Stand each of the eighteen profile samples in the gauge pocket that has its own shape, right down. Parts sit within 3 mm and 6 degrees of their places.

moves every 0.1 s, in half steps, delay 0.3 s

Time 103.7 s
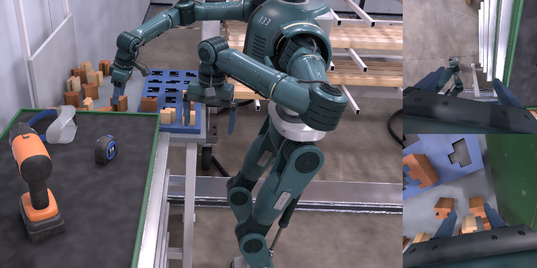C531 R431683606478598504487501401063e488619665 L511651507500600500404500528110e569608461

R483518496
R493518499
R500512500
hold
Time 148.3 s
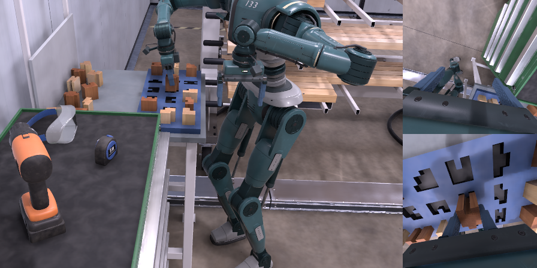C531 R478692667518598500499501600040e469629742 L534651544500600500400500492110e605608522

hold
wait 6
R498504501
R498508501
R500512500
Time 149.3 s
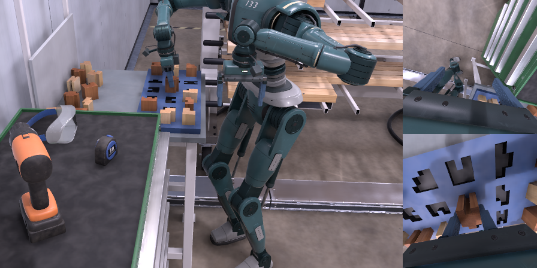C531 R478694666518598500499501600040e469630741 L534651544500600500400500492110e605608522

R502512499
R502510499
R500508500
hold
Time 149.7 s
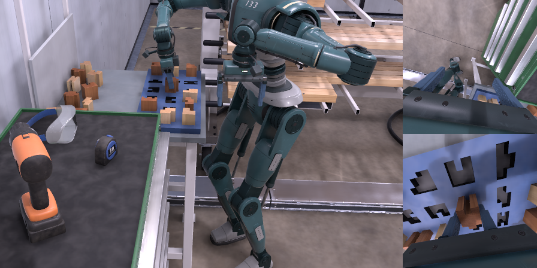C531 R477696666518598500499501600040e469631741 L534651544500600500400500492110e605608522

R500502500
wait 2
R500502500500500500514
R500502500500500500512
hold
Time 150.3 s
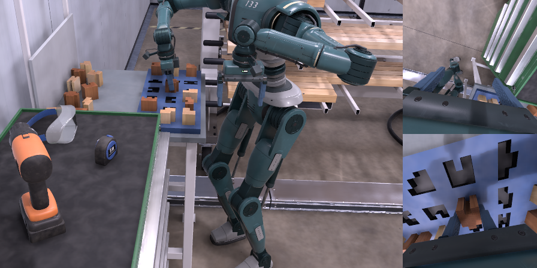C531 R478697666517598500499501600040e469631741 L534651544500600500400500492110e605608522

hold
hold
hold
R500480500
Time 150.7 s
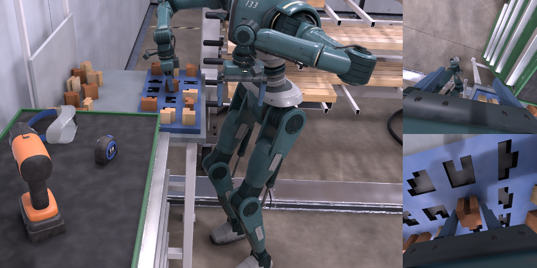C531 R478698666517598500499501600052e469631741 L534651544500600500400500492110e605609522

R500460500
R498444501500498500500
R494440502500494500500e494472502
R481456506499482498500e494472500
R467478510501472497500e494486496
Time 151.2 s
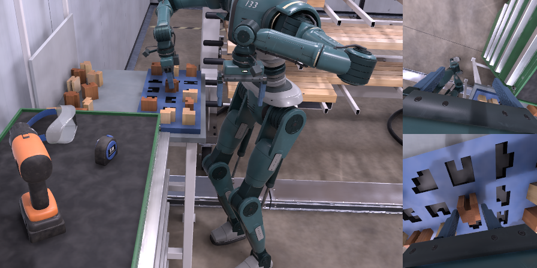C531 R478693666517598500499501600052e469630741 L534651544500600500400500492110e605608522

R461490510501466497500e495496493
R458494509501464497500e492492492
R459496511501464497500e494496490
R459496511501464497500e494498490
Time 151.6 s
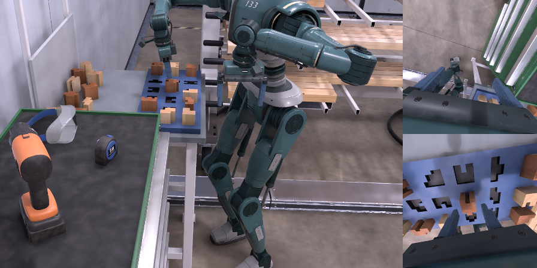C531 R474684668518598502486501599052e468625742 L534651544500600500400500492110e605609522

R458496509501464497500e491494489
R456496510503464497500
R457496512503464497500
R459498511501466497497
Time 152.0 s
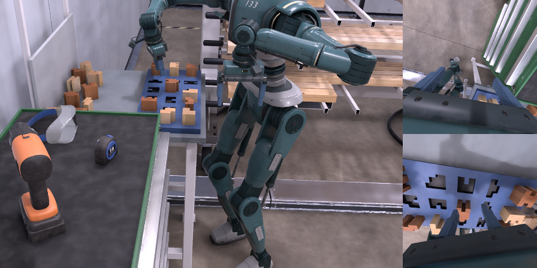C531 R464683670519598508460501591052e466624740 L534651544500600500400500492110e605608522

R461500510502466499500
R460500513502464499500
R457500512502464499500
R456500510504464498500
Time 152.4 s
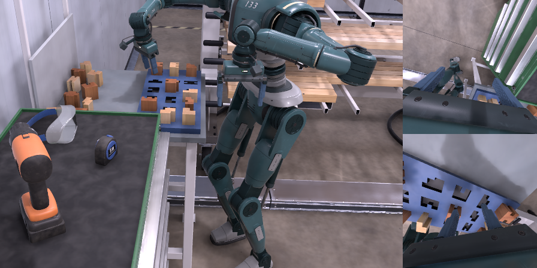C531 R455682672519597514436501577049e464623737 L534651544500600500400500492110e605609522

R458500509504464498500
R459498511502466499500
R459498511502466499500
R459498511504464498500
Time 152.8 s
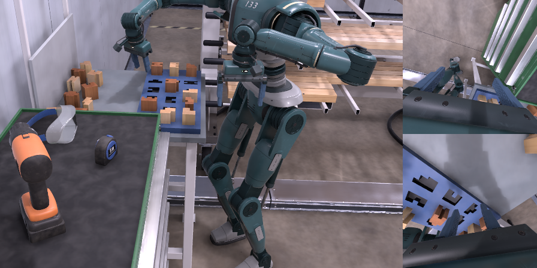C531 R446682675515597521418501557049e463623734 L534651544500600500400500492110e605609522

R458498509504464498500
R456498508503464501500
R456502510503464501500
R455502510503464501500
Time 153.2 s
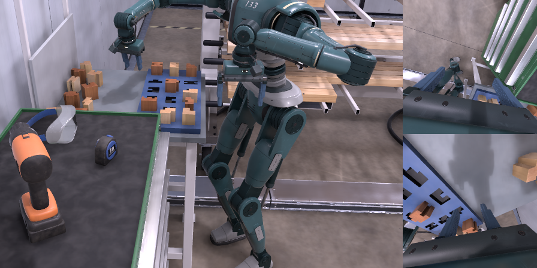C531 R437681677510596526405501533049e461622731 L534651544500600500400500492110e605609522

R455500510503464501500
R456500510504466500500
R456502508504466500500
R454500509503464501500
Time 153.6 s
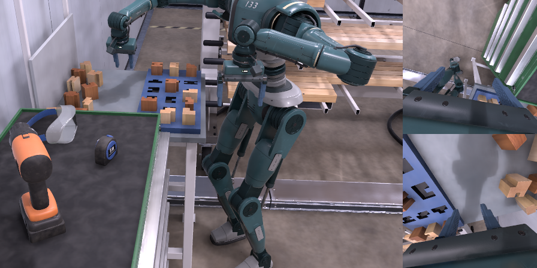C531 R427682679502595530400501505049e460621729 L534651544500600500400500492110e605609522

R454500509503464501500
R456500508503464501500
R456500508503464501500
R456500508503464501500
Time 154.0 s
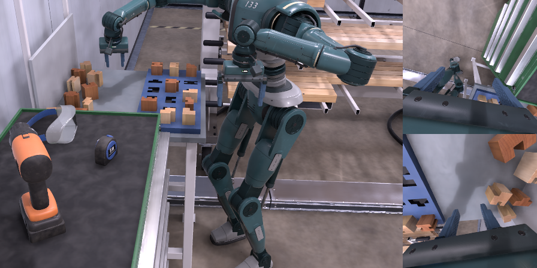C531 R417682681494594532402501478049e459620727 L534651544500600500400500492110e605609522

R456502508503464503500
R457500505503466503500
R457500505501466502500
R457502507501464502500
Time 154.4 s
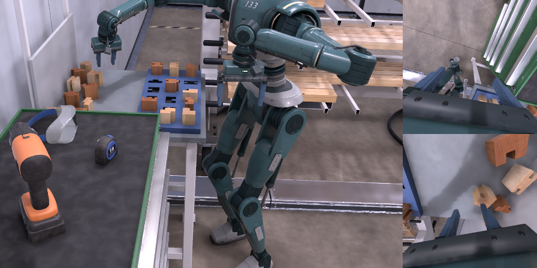C531 R406682683484594531412501452049e459619726 L534651544500600500400500492110e605609522

R456502510502464504500
R456502510502464504500
R456502508502464504500
R457502507503466503500
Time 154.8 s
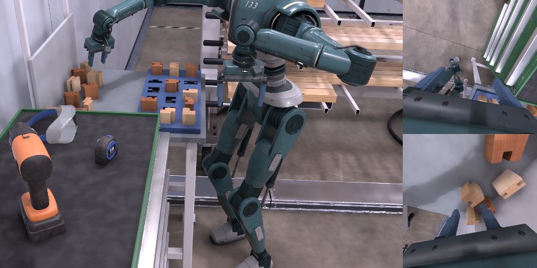C531 R397682684475593527428501430049e459619726 L534651544500600500400500492110e605609522

R459502506502468504500
R463504505501468502500
R466504506501470502500
R469504504501474502500
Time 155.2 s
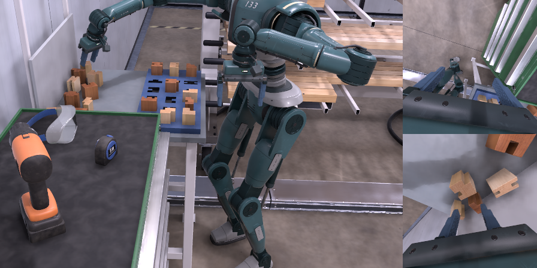C531 R387682686466592521450501413049e459619726 L534651544500600500400500492110e605609522

R473506503501478502500
R478506500499480503500
R483508501499484503500
R486512504501490502500
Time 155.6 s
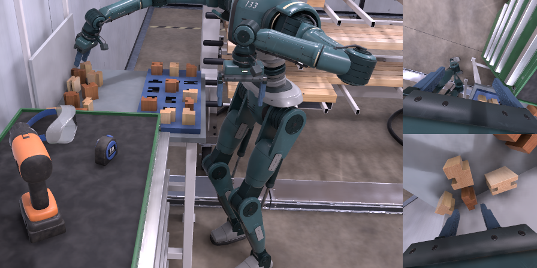C531 R379683687461591513471501404049e459619725 L534651544500600500400500492110e605609522

R492516501
R497516499500498500500
R501510497
hold
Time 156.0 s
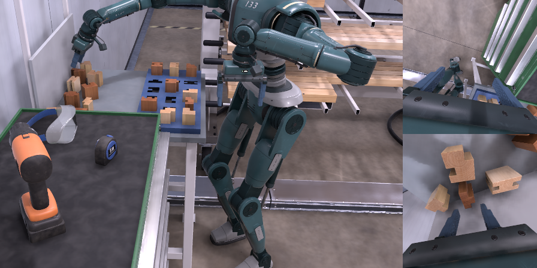C531 R375685688459591508483501402049e459621724 L534651544500600500400500492110e605609522

R500500500
hold
hold
R501508502
R502518504
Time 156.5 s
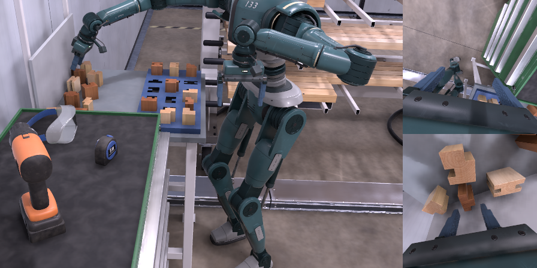C531 R375688688459591508484501401049e458622724 L534651544500600500400500492110e605609522

R499528503
R500532500
R499534498
R500530500501502502500
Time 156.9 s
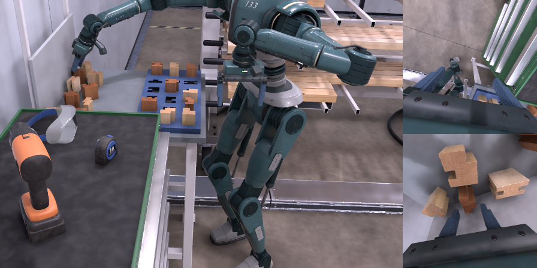C531 R375690688459591508483501401049e459623724 L534651544500600500400500492110e605609522

R500524500
R500516500500500500500
hold
R500502500
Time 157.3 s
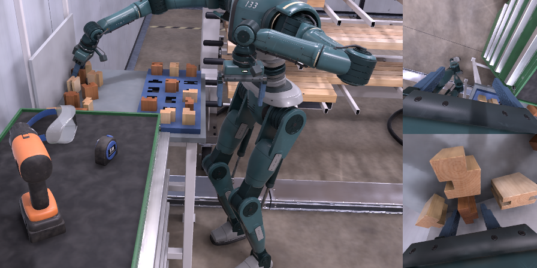C531 R375697688458590508483501401049e458626722 L534651544500600500400500492110e605609522

R500500500500500500495
hold
hold
R500500500500500500495
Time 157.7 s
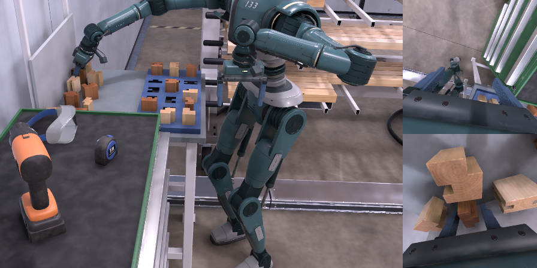C531 R374699688458591508483501401049e458627721 L534651544500600500400500492110e605609522

hold
R500500500500500500495
hold
R500500500500500500495
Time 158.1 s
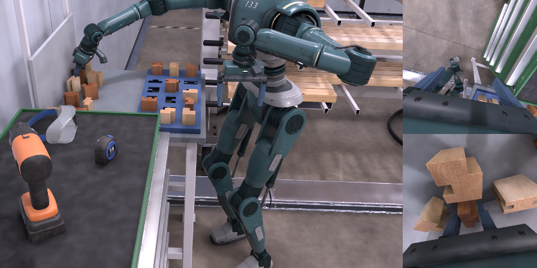C531 R375699688458591508483501401039e458627721 L534651544500600500400500492110e605609522

hold
hold
hold
R500500500500500500495
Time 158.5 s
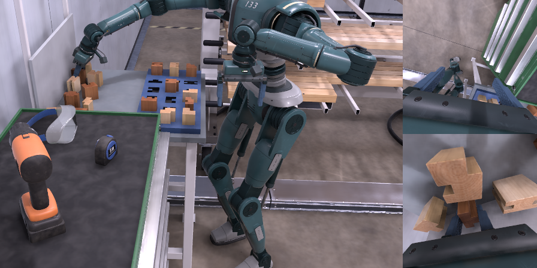C531 R375699688458591508483501401032e458627721 L534651544500600500400500492110e605609522

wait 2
R500480500
R500458500
R498442501
R499438498
R504436500500506500500
R513442501500514500500e502468514
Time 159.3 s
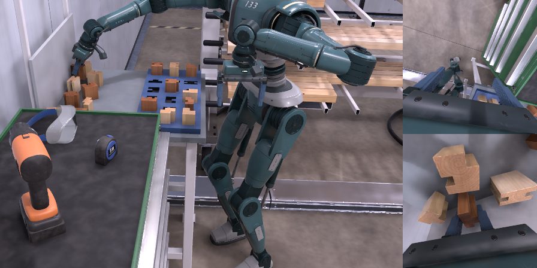C531 R374693688458591508483501401032e459625722 L534651544500600500400500492110e605609522

R525462503500524500500e500474511
R533486506500532500500
R536498504500536500500
R536498504500536500500
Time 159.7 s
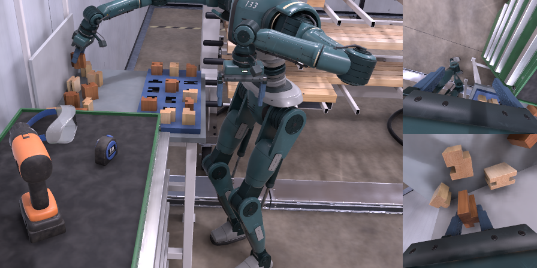C531 R376680688459590511475501403032e459618726 L534651544500600500400500492110e605609522

R535498505500536500500
R535498505500536500500
R534500503499536498500
R536500502499536498500
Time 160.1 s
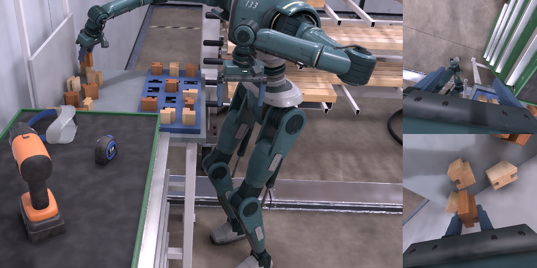C531 R385679689463590522450501413032e459617727 L534651544500600500400500492110e605609522

R538502502502534499500
R536504502502534499500
R536504502500536500500
R535502500500536500500
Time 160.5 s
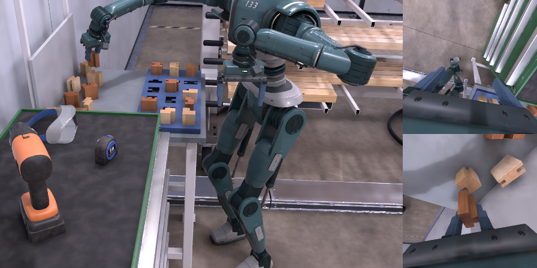C531 R393679690471591531428501430032e459617727 L534651544500600500400500492110e605609522

R536502502500534500500
R538502502500534500500
R538502502499536498500
R535502500499536498500
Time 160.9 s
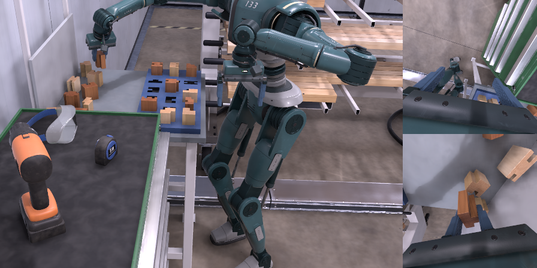C531 R400679690480590538412501452032e459617726 L534651544500600500400500492110e605609522

R535504500500536500500
R538504502500534500500
R539504501500534500500
R537504500500536500500
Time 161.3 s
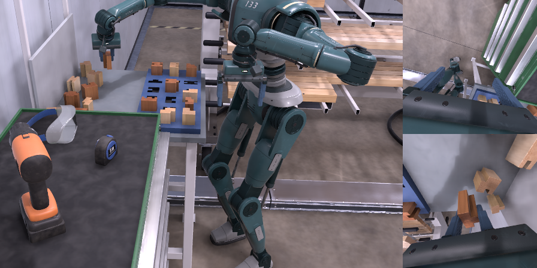C531 R409680691491591542402501478032e459618726 L534651544500600500400500492110e605609522

R537504500500536500500
R536504502500536500500
R535504500499536498500
R536504498499534498500
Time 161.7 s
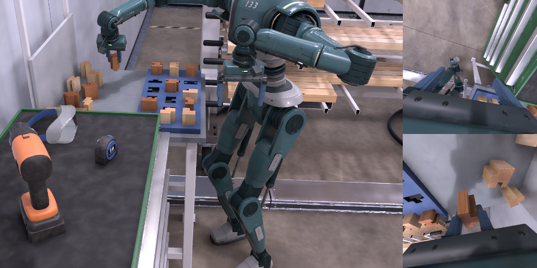C531 R417681691503591542400501505032e459620727 L534651544500600500400500492110e605609522

R538504497500534500500
R537504500500536500500
R537504500500536500500e505496513
R536504498500534500500e502484510
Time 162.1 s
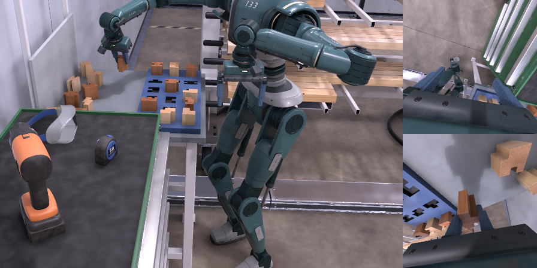C531 R425682690514591540405501532032e460621729 L534651544500600500400500492110e605609522

R535504496500534500500
R538504497499536498500
R537506500499536498500
R536506498500536500500
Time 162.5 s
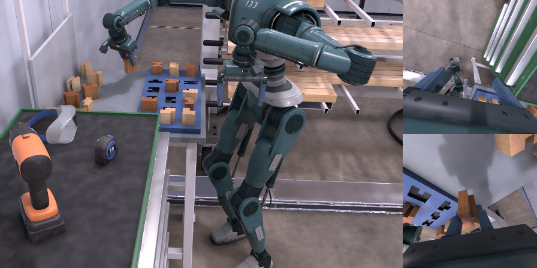C531 R433683690524591535417500556032e462620732 L534651544500600500400500492110e605608522

R535506496500536500500
R535506496500534500500
R536506498500534500500
R534506499500536500500
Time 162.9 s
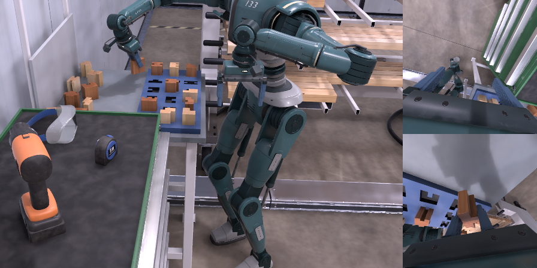C531 R441684689533591526436501577032e464621736 L534651544500600500400500492110e605608522

R533506497499536498500
R531508496499534498500
R529508497500530500500
R527506497500528500500
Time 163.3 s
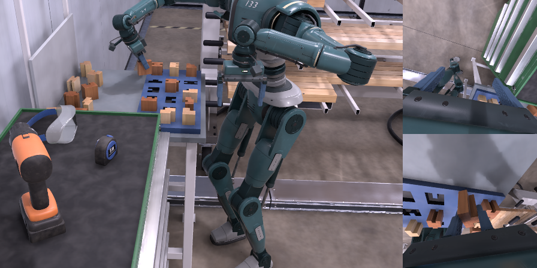C531 R449685689539591517459501591032e467622742 L534651544500600500400500492110e605608522

R524506496500526500500
R522506495500524500500
R518506497500520500500
R514508498500516500500
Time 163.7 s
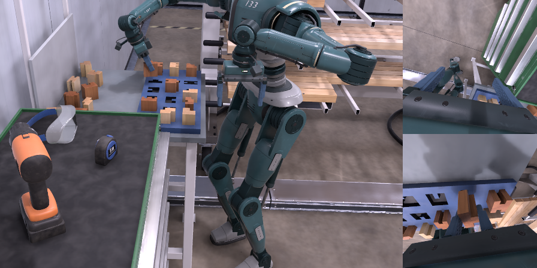C531 R455687688542591507482501598032e471622747 L534651544500600500400500492110e605608522

R511512500500512500500
R506516500500508500500
R504516500500504500500
R501514502
